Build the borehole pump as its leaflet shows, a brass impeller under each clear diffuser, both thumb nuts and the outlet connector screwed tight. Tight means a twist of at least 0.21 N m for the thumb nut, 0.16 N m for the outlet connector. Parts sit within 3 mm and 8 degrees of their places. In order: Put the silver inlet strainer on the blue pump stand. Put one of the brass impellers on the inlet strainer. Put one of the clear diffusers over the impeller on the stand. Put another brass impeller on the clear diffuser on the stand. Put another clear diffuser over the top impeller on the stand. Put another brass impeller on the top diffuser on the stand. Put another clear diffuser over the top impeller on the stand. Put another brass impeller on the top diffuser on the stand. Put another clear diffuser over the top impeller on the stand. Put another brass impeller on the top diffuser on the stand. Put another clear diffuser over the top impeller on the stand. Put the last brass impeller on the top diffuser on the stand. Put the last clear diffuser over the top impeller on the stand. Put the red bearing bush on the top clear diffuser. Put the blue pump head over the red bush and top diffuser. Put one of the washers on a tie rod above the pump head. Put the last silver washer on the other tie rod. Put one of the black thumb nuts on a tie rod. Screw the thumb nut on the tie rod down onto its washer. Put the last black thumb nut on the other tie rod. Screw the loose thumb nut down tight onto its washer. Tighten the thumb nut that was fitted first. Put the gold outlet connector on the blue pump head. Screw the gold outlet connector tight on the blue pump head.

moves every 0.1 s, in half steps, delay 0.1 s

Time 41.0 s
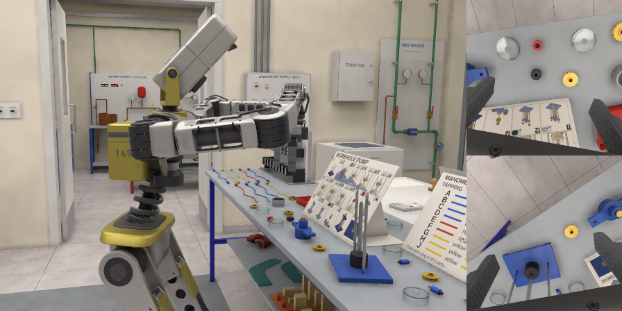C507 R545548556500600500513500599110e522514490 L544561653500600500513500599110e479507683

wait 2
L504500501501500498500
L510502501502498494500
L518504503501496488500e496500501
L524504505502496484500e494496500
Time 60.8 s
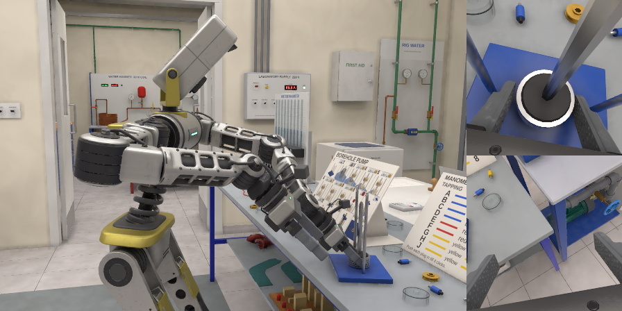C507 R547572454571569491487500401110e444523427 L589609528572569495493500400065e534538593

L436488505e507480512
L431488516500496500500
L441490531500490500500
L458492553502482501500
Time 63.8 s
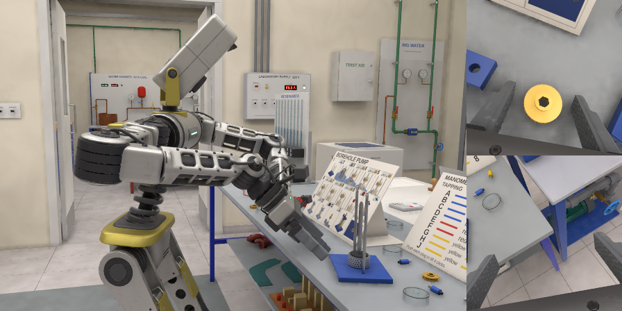C507 R547572454571569491487500401110e444523427 L572615570565570530541500409048e536539615

hold
hold
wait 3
L500488500
L501474498498502499500
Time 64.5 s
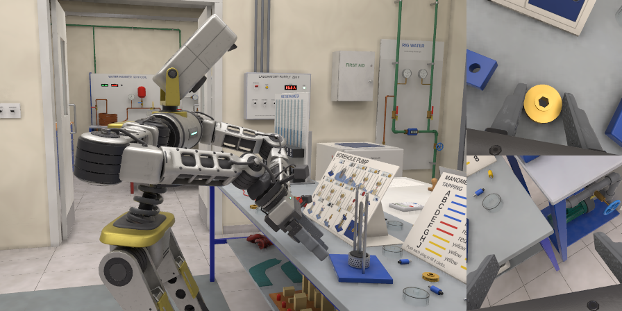C507 R547572454571569491487500401110e444523427 L572614570565570530541500409041e536539616

L502452494498504499500
L501436488500508500500
L504422472501520498500e507444504
L505414460500528500500
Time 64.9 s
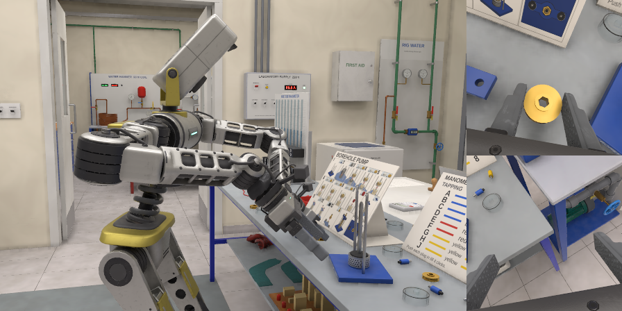C507 R547572454571569490487500401110e444523427 L572601567568569524534500406041e537530618

L505410454500534500500
L504412451500536500500
L504410449500536500500
L504410449500534500500
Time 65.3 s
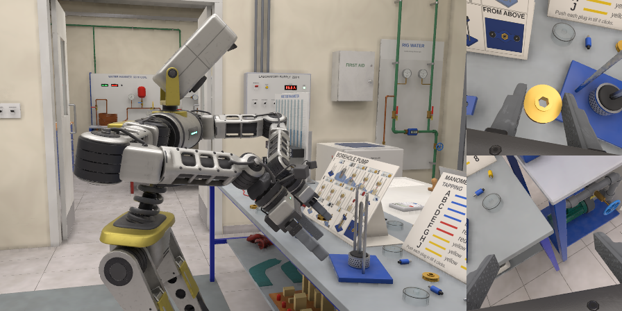C507 R547572454571569491487500401110e444523427 L573581556572570505508500400041e537518621

L507412448500534500500e493446509
L509416446500536500500e491448508
L518424443500536500500e492458500
L528434437500534500500e494468490
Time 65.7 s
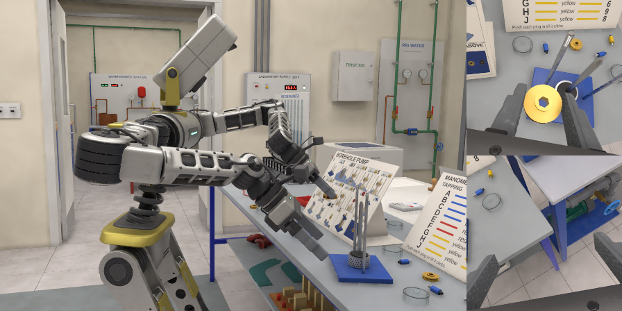C507 R547572454571569491487500401110e444523427 L576563544570570487481500402041e535507622

L538448434498532499500
L543462437499530498500
L536480454501522498500
L523492471500512500500
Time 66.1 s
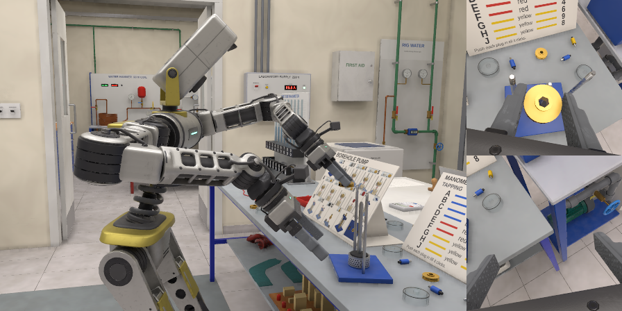C507 R547572454571569490487500401110e444523427 L584554531566569472461500408041e535505617

L510498486
hold
hold
hold
hold
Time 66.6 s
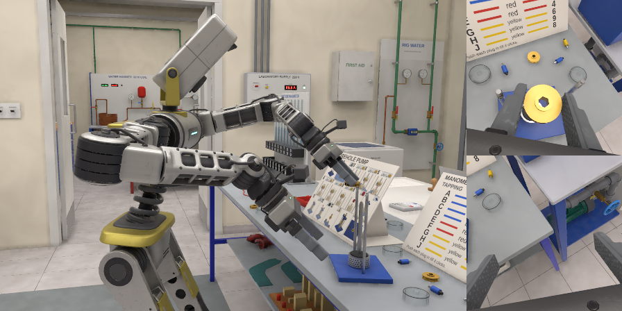C507 R547572454571569491487500401110e444523427 L585554530566570471459500409041e536505616

L511504497
L523510492
L528522489500502500500
L526532489
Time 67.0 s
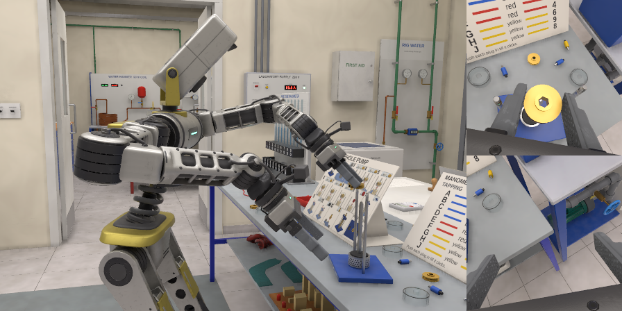C507 R547572454571569490487500401110e444523427 L589556528565570471459500409041e536507614

L515540492
L505544497
L500538500
L500530500
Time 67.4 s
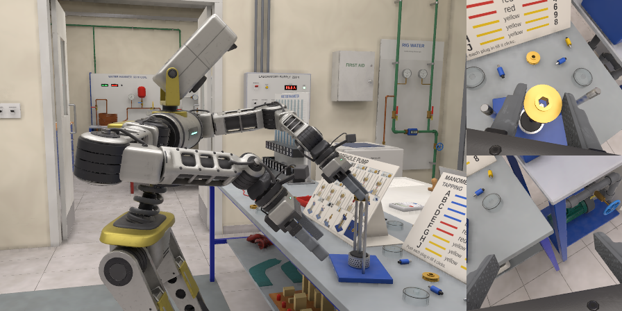C507 R547572454571569490487500401110e444523427 L591565527565570470459500409041e537513612

L500536500e501512496
L500550500
L500560500
L500566500
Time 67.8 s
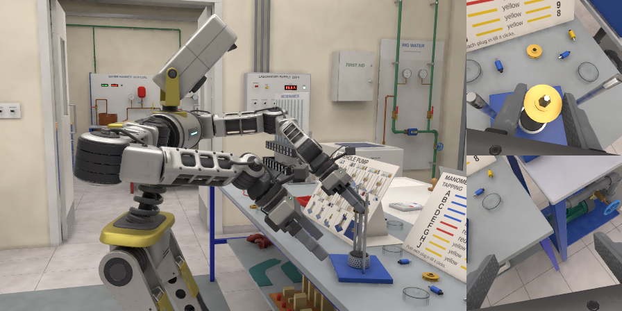C507 R547572454571569491487500401110e444523427 L591576527565570470459500409041e538518611

L500570500
L499570502
L499570502e498540491
L500568500e497536489
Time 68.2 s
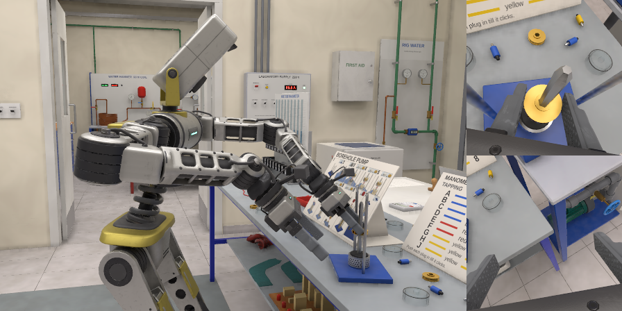C507 R547572454571569491487500401110e444523427 L591591527565569470459500409041e538527609

L500556500e496532491
L500542500e496526493
L500528500e497518497
L500516500e498510499
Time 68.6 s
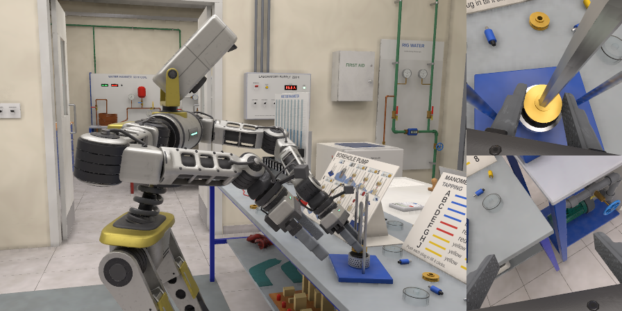C507 R547572454571569490487500401110e444523427 L591601527565570470459500409041e537533607

L500506500e498506499
Le499500498
hold
hold
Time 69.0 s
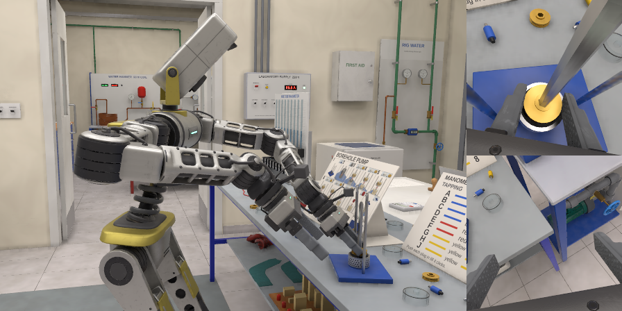C507 R547572454571569490487500401110e444522427 L591602527566569470459500409041e537534606

L500502500500500500514
L500502500500500500509
hold
hold
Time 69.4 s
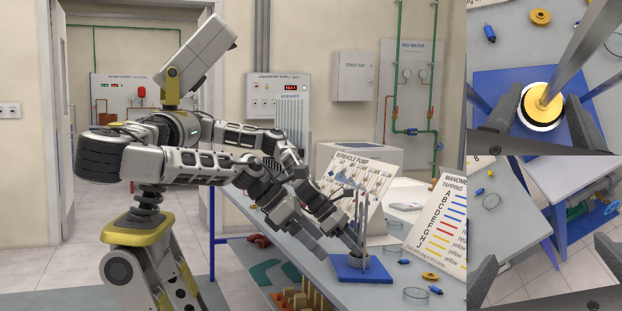C507 R547572454571569491487500401110e444522427 L591602527566570470459500409050e537534606

L498498501
L486496506
L473494513
L452490524
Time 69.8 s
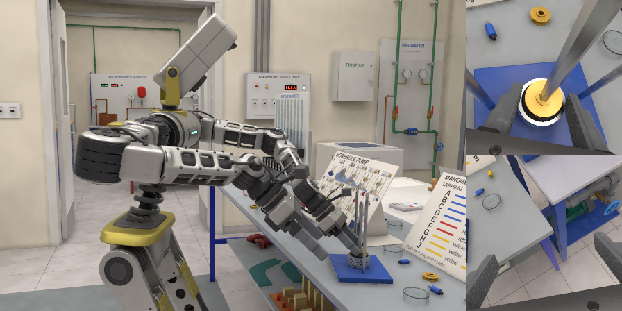C507 R547572454571569491487500401110e444522427 L588601529566569470459500409050e537533609

L432486535500502500532e502484551
L429486551500508500500e500482566
L437490569500514500500e493484583
L444490586500520500500e483478603
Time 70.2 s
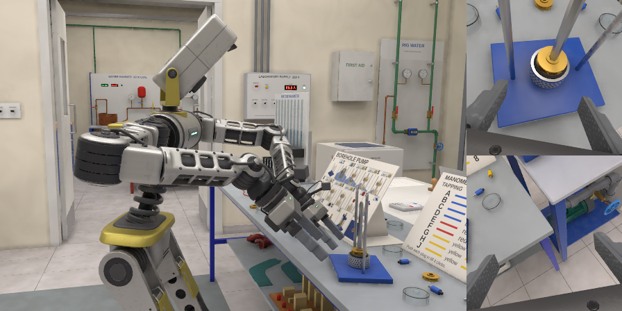C507 R547572454571569491487500401110e444523427 L574598539564569466454500411082e536530623

L448492595500526500500e471474618
L449494598499528502500e456476625
L449494598501528502500e439492628
L449492600502528501500e417506632
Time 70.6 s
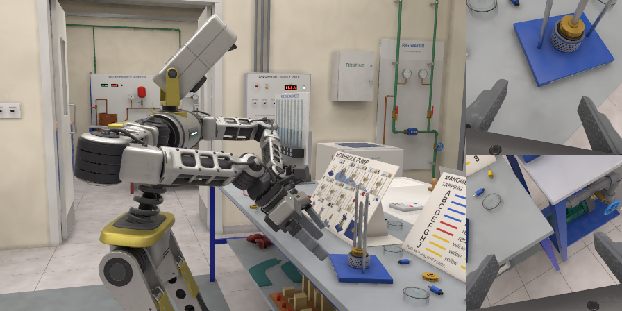C507 R547572454571569491487500401110e444523427 L563596560556569455437500422082e527526650

L449494600500530500500e397510627
L453496601500530500500e390498608
L458500598500528500500e392488586
L469502579500524500500e417480558
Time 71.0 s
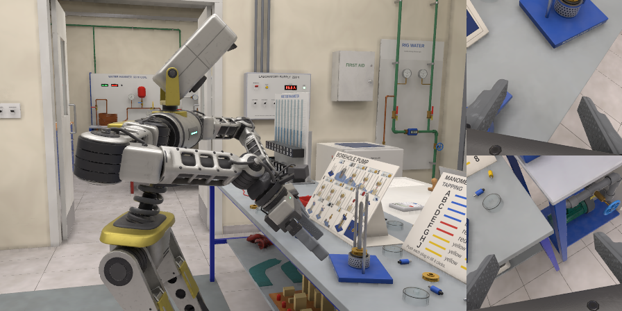C507 R547572454571569491487500401110e444523427 L552595582545570444422500438082e504526674

L479504559500518500500
L486506550500516500500
L486508550499516502500
L491506547502514501500
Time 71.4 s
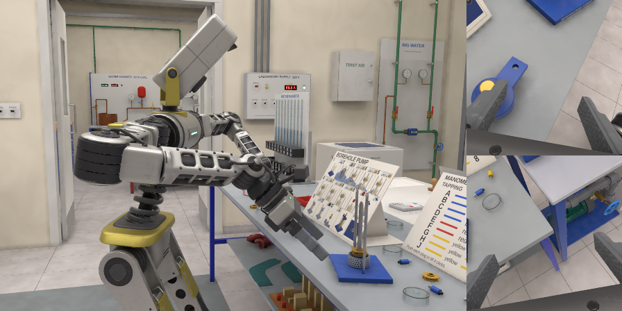C507 R547572454571569491487500401110e444523427 L548597594537569438414499448082e494520679

L495506540502512499500
L494510536500512500500
L493510533500512500500
L493506533500512500500
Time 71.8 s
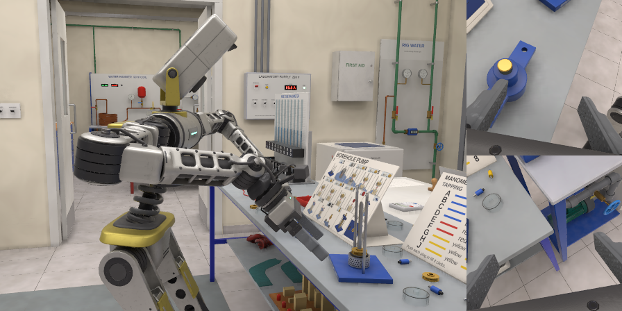C507 R547572454571569491487500401110e444523427 L547598602532569435410500456082e487521682

L492506535500512500500
L490512556500518500500
L487520582502526501500
L483520595500530500500
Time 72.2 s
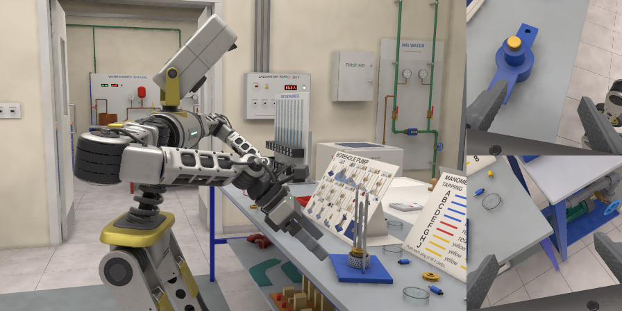C507 R547572454571569491487500401110e444523427 L544601615522570432405500468082e480524684

L483518595498530499500
L486516577500524500500
L492512552501516498500
L494508527500510500500
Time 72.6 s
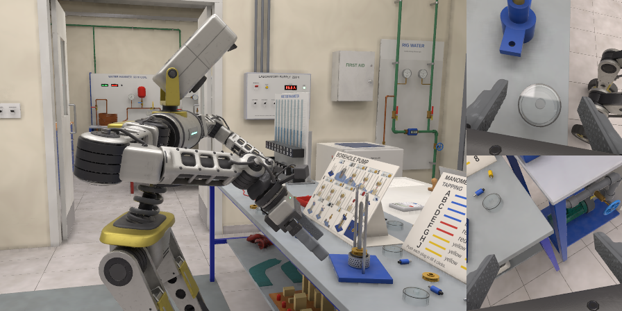C507 R547572454571569491487500401110e444523427 L541604632511569428401500485082e478525685

hold
hold
hold
L502506492
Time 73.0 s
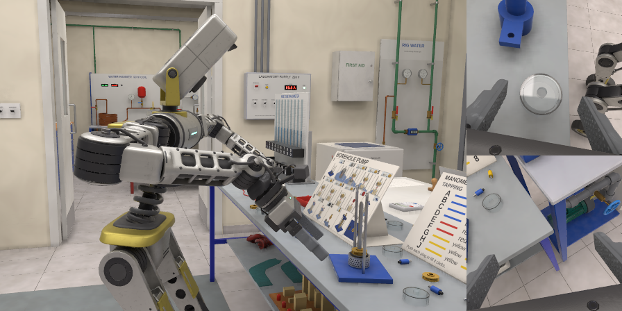C507 R547572454571569490487500401110e444523427 L541604633509569428401500487082e478525684

L502512484502500499500
L502522478
L504532478
L504534487e527506491
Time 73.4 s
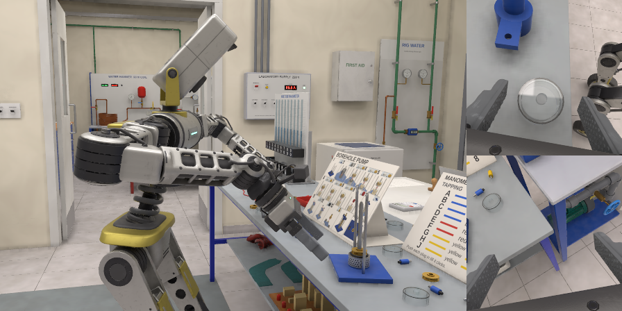C507 R547572454571569490487500401110e444523427 L542609629509570429401500487082e483525683

Re500502500 L502530494e516514494
L500520500
L498512499
L502506501
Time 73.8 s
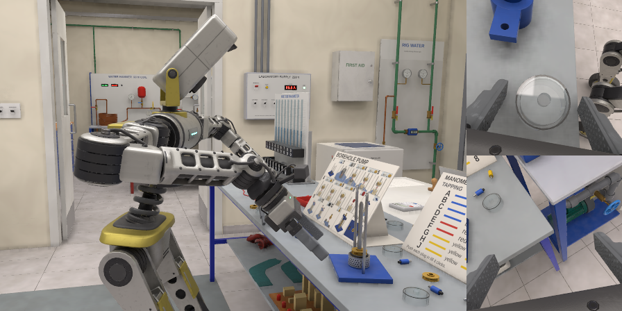C507 R547572454571569491487500401110e444523427 L542614628509570429401500487082e486526682

L500502500
L500500500
L500500500500500500467
hold
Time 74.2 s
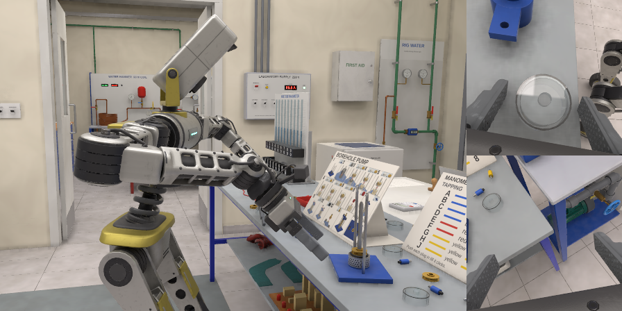C507 R547572454571569491487500401110e444523427 L542614628509570429401500487077e486527682

hold
hold
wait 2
L500486500500500500490
L501470498
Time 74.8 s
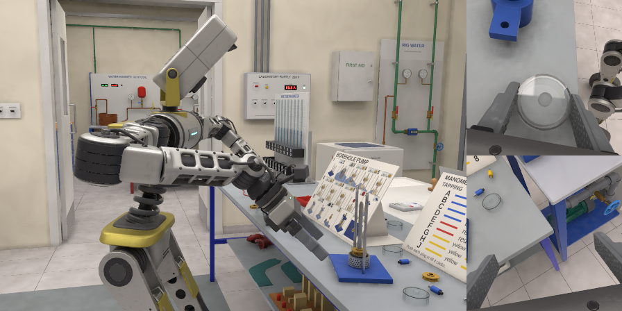C507 R547572454571569490487500401110e444523427 L542614628509570429401500487057e485526683

L506452487500496500500
L512442472500490500500
L521440450500480500500
L529442427498472501500
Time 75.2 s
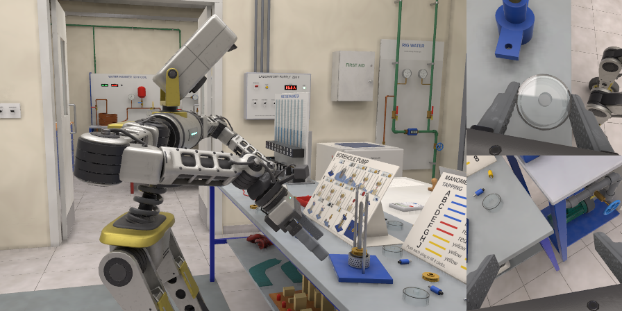C507 R547572454571569490487500401110e444523427 L544603624513570430402500481057e480525684

L534444418498468501500
L534446416500468500500
L533448422500470500500
L530452430500472500500
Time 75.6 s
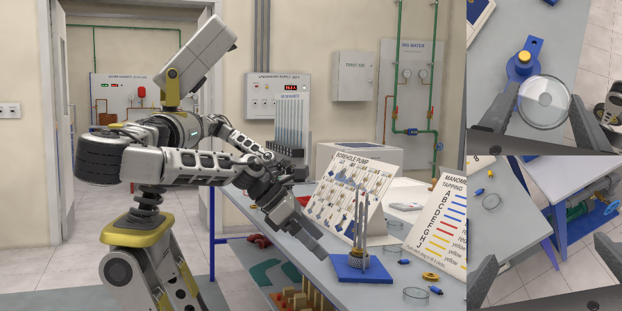C507 R547572454571569490487500401110e444523427 L551591606529570435408500460057e484524683

L527454433500472500500
Re500498500 L527456433498472499500e549498481
Re501498498 L529456433498472501500e557508477
L531456428499470502500
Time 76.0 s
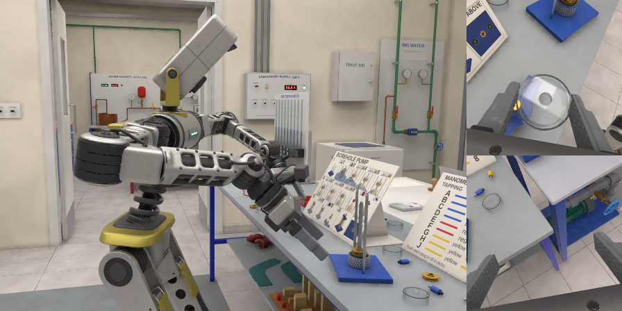C507 R547572454571569490487500401110e444523427 L557581591542570442418500442057e495523679

L536450419500466500500
L537450413498464499500
L537454413498462499500
L537460413500462500500
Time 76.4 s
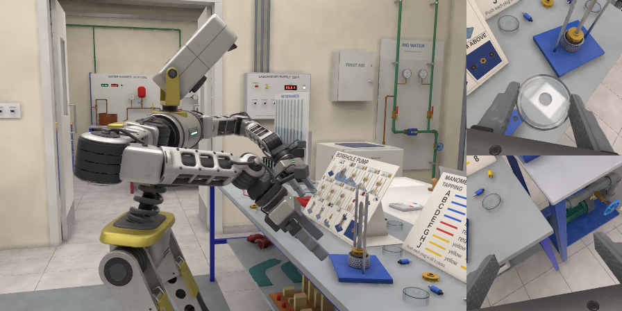C507 R547572454571569490487500401110e444523427 L565571573554570453435500424057e516522664

L538464411500464500500e589484386
L536464410500464500500e577480376
L536464410500462500500e563482372
L534466410500464500500e548480368
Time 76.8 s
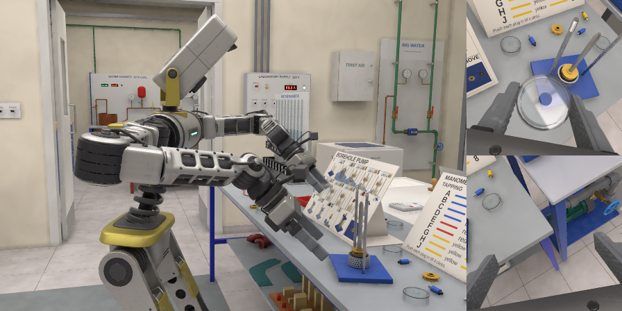C507 R547572454571569490487500401110e444523427 L573563554565570470459500409057e533519638

L533468412501464498500
L530468415501466498500
L526470424498470499500
L520478445498478499500
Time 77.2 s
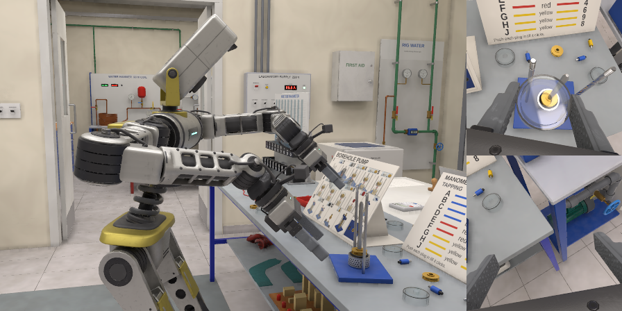C507 R547572454571569490487500401110e444523427 L580556535571570489484500401057e537515610

L514488466500488500500
L506494485500496500500
hold
hold
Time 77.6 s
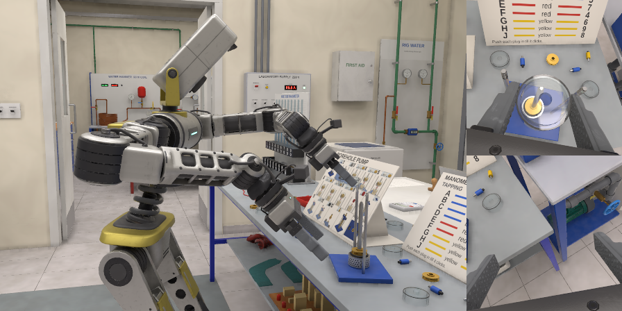C507 R547572454571569490487500401110e444523427 L582553528571570495493500400057e537515603

hold
L513504499
L527508499
L538514498
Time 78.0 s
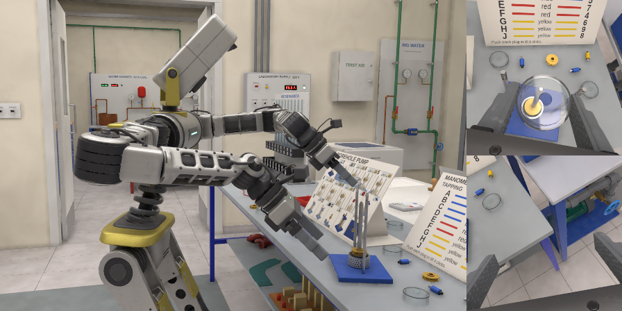C507 R547572454571569491487500401110e444523427 L584554528571570494493500400057e537515603

L540524497
L528544497
L511560499
L502560499
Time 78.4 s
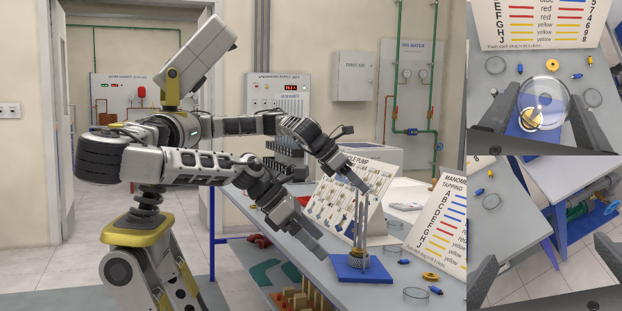C507 R547572454571569490487500401110e444523427 L591561528571570495493500400057e537520601

L500550500
L500538500
L500532500
L500542500
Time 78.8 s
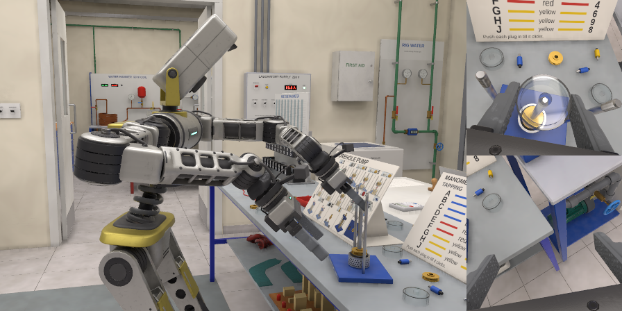C507 R547572454571569490487500401110e444523427 L591571528571570494493500400057e537525601

L498558499
L500568500
L500572500e495532488
L500572500
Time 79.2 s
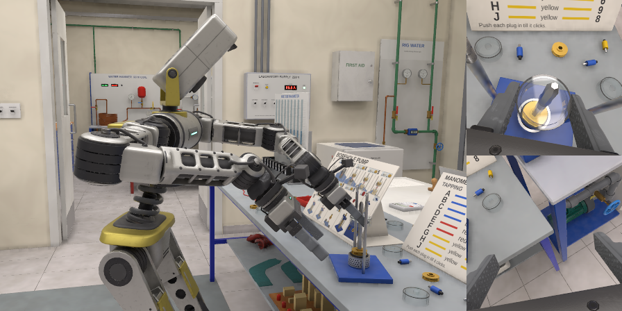C507 R547572454571569490487500401110e444523427 L591584528571570495493500400057e536532599

L500570500
L499560502
L498548499
L498530499
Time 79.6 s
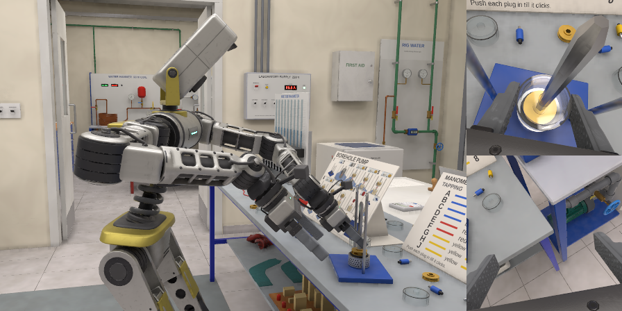C507 R547572454571569490487500401110e444523427 L591598528571570495493500400057e534539597

L500518500
hold
L500502500
hold
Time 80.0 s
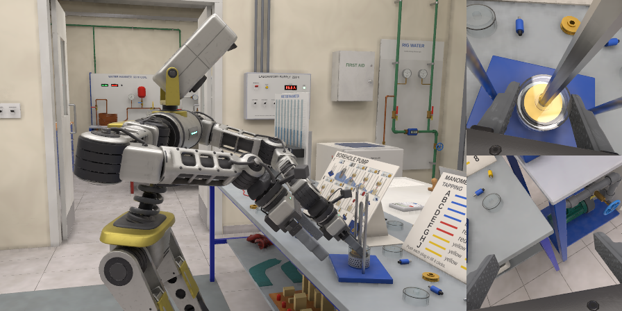C507 R547572454571569491487500401110e444523427 L591602528571570494492500400057e534541597

hold
L500500500500500500514
L500500500500500500509
hold
hold
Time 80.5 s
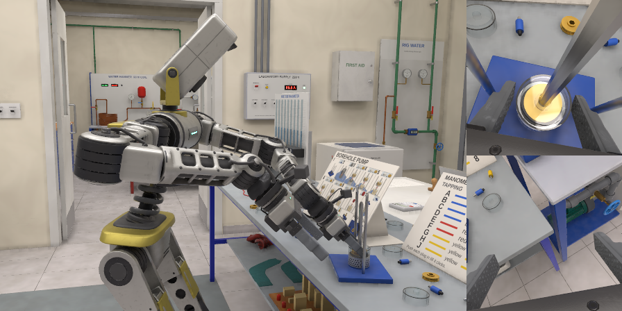C507 R547572454571569491487500401110e444523427 L591602528571570494492500400066e534541597

L491498502
L479496502
L460492503
L438488505
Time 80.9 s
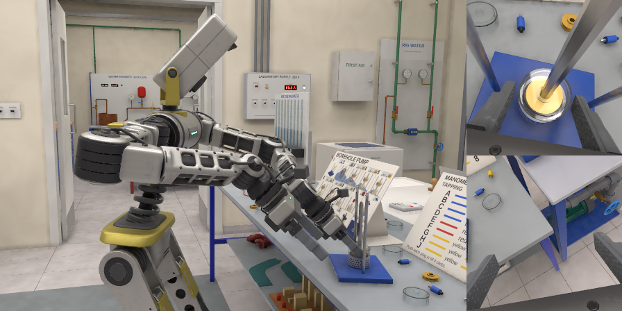C507 R547572454571569491487500401110e444523427 L586601528571570494492500400066e534540599

L433488516500496500500
L446490530500492500500e506490523
L470492556500486500500
L491492585502478501500
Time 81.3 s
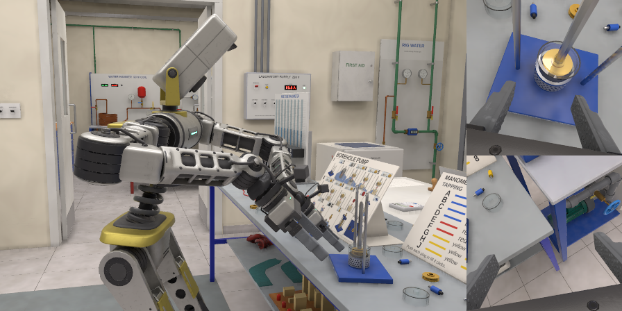C507 R547572454571569491487500401110e444523427 L575599535572570498498499400066e536539605

L503492605502472501500
L508492612500470500500
L507494614500470500500
L505494616500468500500e492492571
